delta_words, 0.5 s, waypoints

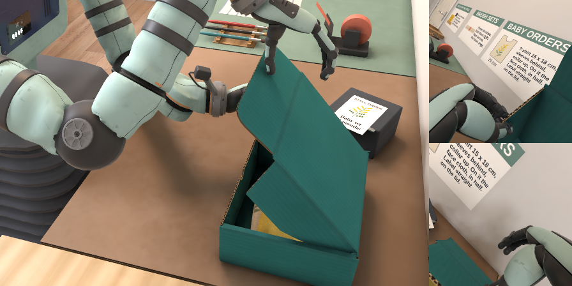R 120 355 606, 13 99 -4, 95 -13 -28, 65, tips 13 1 105, 18 79 105, 3 79 105. L 132 489 697, 78 8 -62, -62 0 -78, 0, tips 13 -32 104, 18 -45 105, 3 -45 106. Base. Camera 642, 0 63 78, 100 0 0

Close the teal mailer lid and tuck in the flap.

R left 15 down 21 away 4 tipaway 0 open 2t499497499i500500500m500501500 L right 0 tipaway 0 close 1t502493498i500504499m500505498 B500500500
